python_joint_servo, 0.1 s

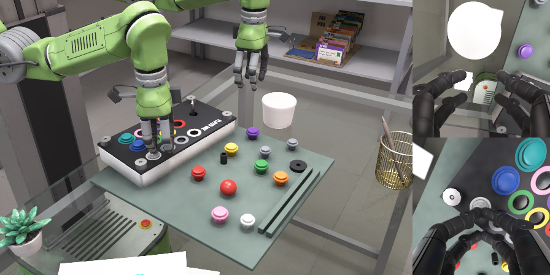R joints -17 -26 75 61 54 -140 -51, 445 -80 78, 3 2 -100, -54 84 0, 0, tips 19 -5 147, 18 6 147, -18 5 146, -18 -6 146. L joints 4 -20 92 35 128 137 -137, 494 230 119, 0 0 -100, 16 -99 0, 40, tips 19 28 147, 18 -28 147, -18 -28 147, -18 28 147. Torso joints 653. Base. Camera 912 -600 551, -47 69 -55, 84 55 -2
right.servo_j([-0.304, -0.456, 1.315, 1.073, 0.947, -2.438, -0.892])
right.gripper.move(0.000)
right.move_thumb(0.019, -0.005, 0.147)
right.move_index(0.018, 0.006, 0.147)
right.move_middle(-0.018, 0.005, 0.146)
right.move_ring(-0.018, -0.006, 0.146)
left.servo_j([0.074, -0.351, 1.609, 0.617, 2.234, 2.393, -2.391])
left.gripper.move(0.040)
left.move_thumb(0.019, 0.028, 0.147)
left.move_index(0.018, -0.028, 0.147)
left.move_middle(-0.018, -0.028, 0.147)
left.move_ring(-0.018, 0.028, 0.147)
torso.move(0.653)
base.move(0.000, 0.000, 0.000)

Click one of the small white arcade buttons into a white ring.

right.servo_j([-0.301, -0.458, 1.319, 1.074, 0.951, -2.443, -0.901])
right.move_thumb(0.019, 0.005, 0.142)
right.move_index(0.018, -0.010, 0.140)
right.move_middle(-0.018, -0.008, 0.140)
right.move_ring(-0.018, 0.007, 0.140)
left.servo_j([0.073, -0.350, 1.611, 0.616, 2.232, 2.395, -2.393])
left.move_middle(-0.018, -0.027, 0.147)
